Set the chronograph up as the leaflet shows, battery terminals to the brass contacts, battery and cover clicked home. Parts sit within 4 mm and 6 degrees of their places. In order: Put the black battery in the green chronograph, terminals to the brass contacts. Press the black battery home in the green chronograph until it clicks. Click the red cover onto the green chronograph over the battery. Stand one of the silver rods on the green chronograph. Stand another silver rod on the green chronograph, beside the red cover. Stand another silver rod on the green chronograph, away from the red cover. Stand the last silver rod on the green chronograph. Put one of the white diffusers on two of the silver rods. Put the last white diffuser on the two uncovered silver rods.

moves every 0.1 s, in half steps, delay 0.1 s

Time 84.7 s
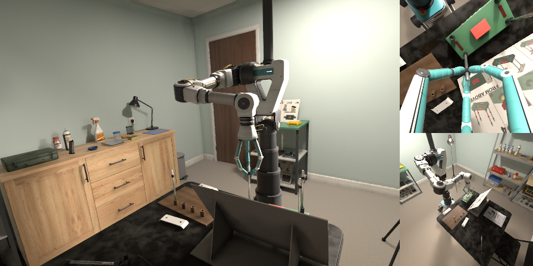C512 R545587453500600496484496401009t500490698i510506699m491506699e482499518

R502514500
R504514500
R504514500
R504512500
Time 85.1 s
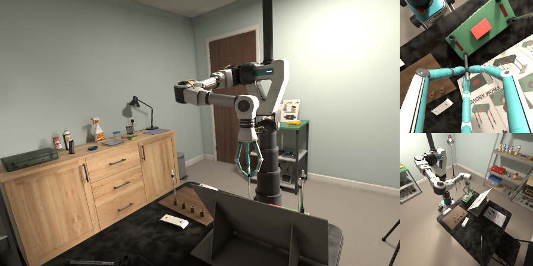C512 R545590453500600496484496401009t500490698i510506699m491506699e482500518

R502512498t500508497i485493494m516493493
R502512498
R502512500
hold
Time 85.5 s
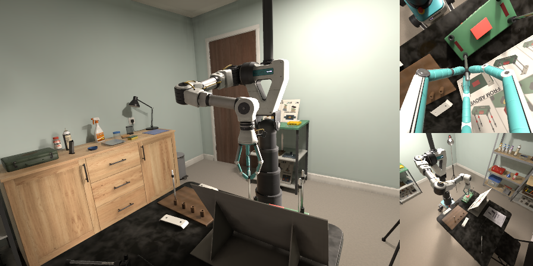C512 R545592452500600496484496401009t500490698i510506699m491506699e483501518

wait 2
Rt500506498i489495496m512495496
R504498500t500502500i496498499m504498499
Rt500499500i501500500m499500500
Rt500499500i501501500m499501500
Rt500498500i501501500m499501500
Rt500498500i502501500m498501500
Rt500494500i505503500m495503500
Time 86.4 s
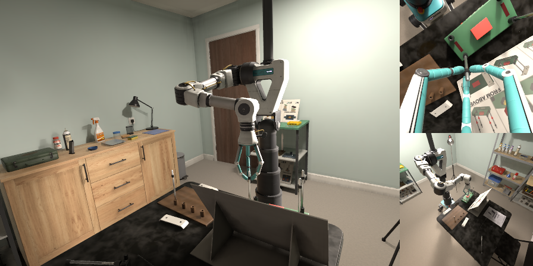C512 R545592452500600496484496401013t500488699i512507699m489507699e483502518

Rt500493500m494503500
R502498500
R502496500t500497501
R502486500
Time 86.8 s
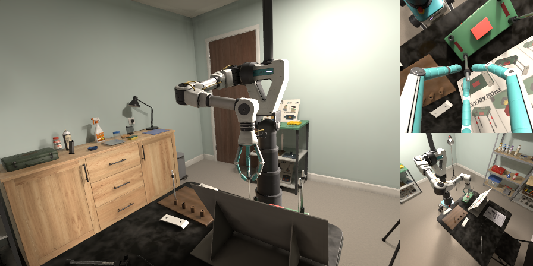C512 R545592452500600496484496401026t500481699i517510699m483510699e483502518

R504470500
R504450500e494466498
R502432502t500497500i503501501m497502501
R494420502498500502500
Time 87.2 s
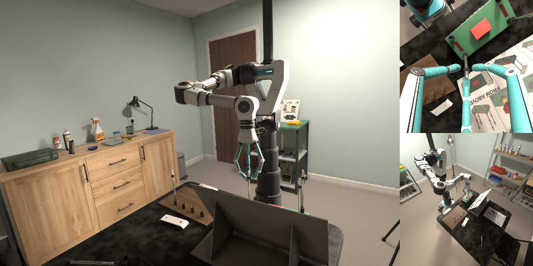C512 R545588452500600496484496401027t500480700i517510699m483510699e482498518

R480420504496500502500m498501500
R457432509486500503500i501501500
R433450513474500504500
R414470519463500507500
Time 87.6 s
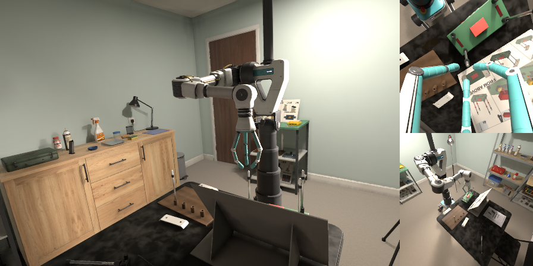C512 R541576453499600492484492402033t500477700i520511700m481511699e476492524

R408486525457500511500
R406498527453500516500
R407504529452500518500e447532632
R401510532458502521500e458532629
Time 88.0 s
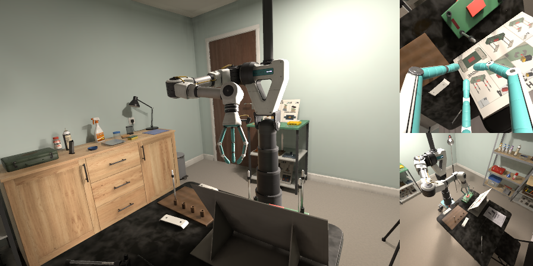C512 R526574455493595469485469406033t500477700i520512700m480511699e466495543

R393514540468502522500e466524626
R382518545480504523500e470512622
R373522552492504519500e477500617
R371524558501504518500e481492611
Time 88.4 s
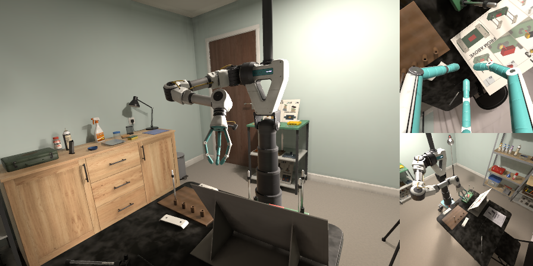C512 R507576460482587454489452413033t500477700i520512700m480511699e461497561

R371526562507504515500e486484605
R379524563517504509500
R385518559528504500500
R398516552537502491500
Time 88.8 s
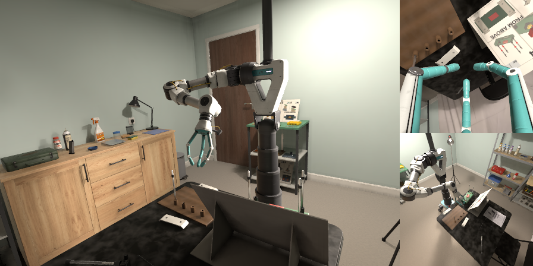C512 R487580470475588459491455411033t500477700i520512700m480511699e460494575

R406512547541502483500
R416510546542502475500
R422508544542502473500
R426510544538502471500e499468492
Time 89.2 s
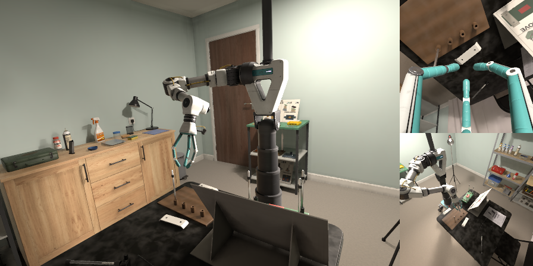C512 R472583479483596479486476404033t500477700i520512700m480511699e459488578

R432512547534500473500e499474486
R442512546526500478500
R453512542517500483500
R467512538511500491500
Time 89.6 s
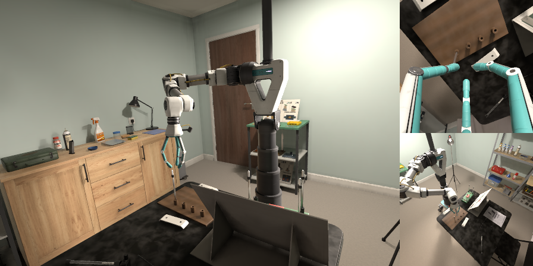C512 R462586487497600496484496401033t500477700i520512700m480511699e459484577

R476510528
hold
hold
hold
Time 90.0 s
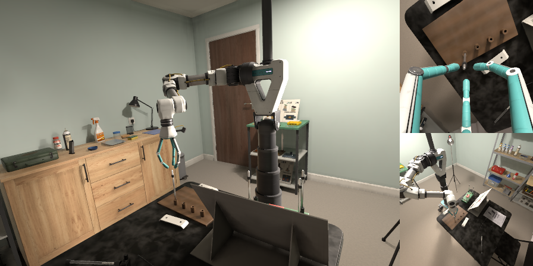C512 R458588492500600499484499401033t500477700i520512700m480511699e459485579

hold
hold
R502512500
R502526500
R502542500
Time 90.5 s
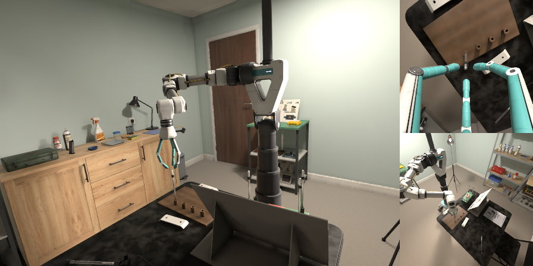C512 R457590492500600500484500401033t500477700i520512700m480511699e459486578

R502550500
R502550500
R504546500
R502534498
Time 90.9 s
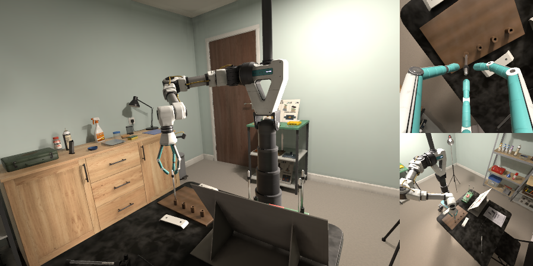C512 R457598492500600500484500401033t500477700i520512700m480511699e459489577

R502522500t500503500i497498500m502499500
R502512500t500509500i492495500m507496500
R504506500t500512500i489494500m510494500
Rt500503499i496498499m503498499
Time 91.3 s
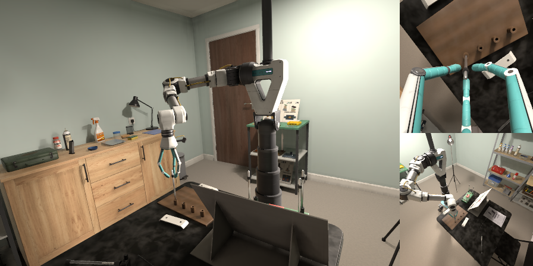C512 R457601492500600500484500401017t500485700i513508700m486508699e459491576

Rt500507497i491495496m509495497
Rt500502500i498499500m503499500
Rt500504499i495497499m504498499
Rt500507498i490494497m509495497
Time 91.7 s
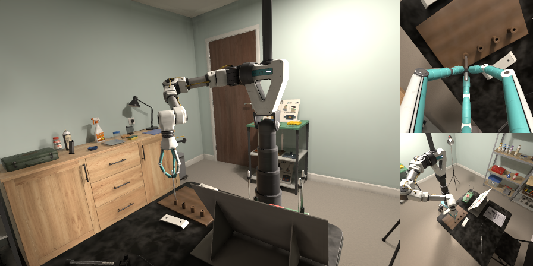C512 R457601492500600500484500401011t500488699i510506699m489506699e459491576

Rt500511496i484491493m514491494
hold
Ri486492494
Rm514493494
hold
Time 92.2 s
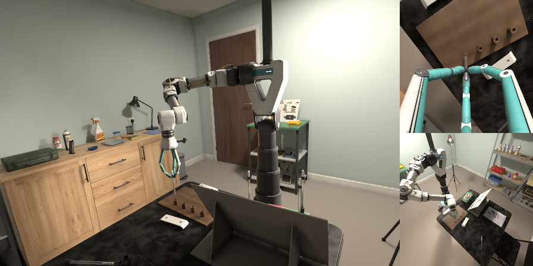C512 R457601492500600500484500401009t500489698i509505699m490505698e459491576

R502494500
R504484500
R504470500
R502450500e498472506
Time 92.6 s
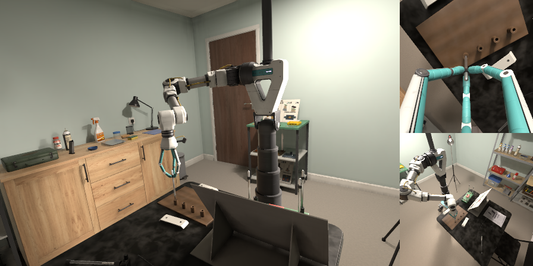C512 R457600492500600500484500401009t500489698i509506699m490506698e459491576

R502434500e497466510
R510420497e497462508
R525418492e499472510
R550424482
